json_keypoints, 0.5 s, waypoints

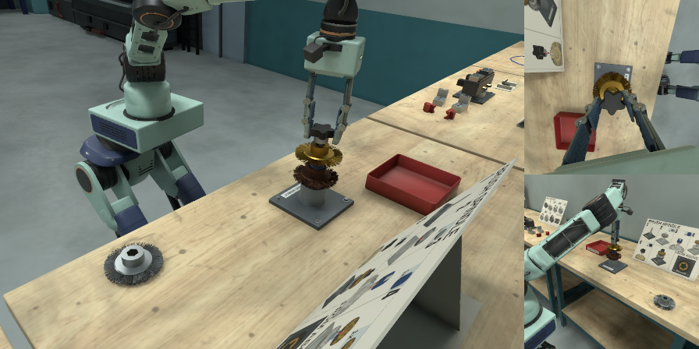R 610 -54 185, 0 0 -100, -98 -20 0, 47. Base. Camera 884 -724 497, -45 73 -51, 83 55 6
{"arm": {"points": [609.6, -53.6, 304.7, 642.5, -47.1, 184.7, 577.1, -60.2, 184.6]}, "base": [0.0, 0.0, 0.000]}

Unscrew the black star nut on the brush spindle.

{"arm": {"points": [609.2, -52.2, 306.8, 618.7, -25.1, 186.8, 600.0, -79.0, 186.8]}}
